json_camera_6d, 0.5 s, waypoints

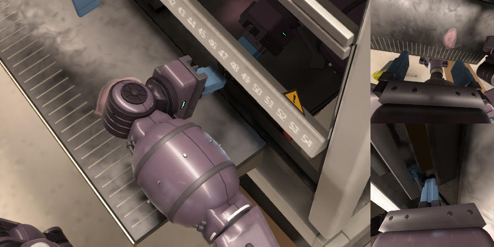R 46 -75 1023, 76 -31 57, -27 65 71, 0. L -184 -220 980, 9 45 89, 60 69 -41, 94. Camera 1969, -9 -45 -89
{"right": {"position": [0.046, -0.075, 1.023], "rotation": [0.596, 0.691, -0.409, -0.267, 0.651, 0.711], "gripper": 0.000}, "left": {"position": [-0.184, -0.220, 0.980], "rotation": [0.797, -0.566, 0.211, 0.597, 0.689, -0.411], "gripper": 0.094}}

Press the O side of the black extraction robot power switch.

{"right": {"position": [0.014, -0.060, 0.996], "rotation": [0.597, 0.687, -0.413, -0.345, 0.685, 0.641], "gripper": 0.045}, "left": {"position": [-0.184, -0.220, 0.980], "rotation": [0.797, -0.566, 0.211, 0.597, 0.689, -0.411], "gripper": 0.094}}
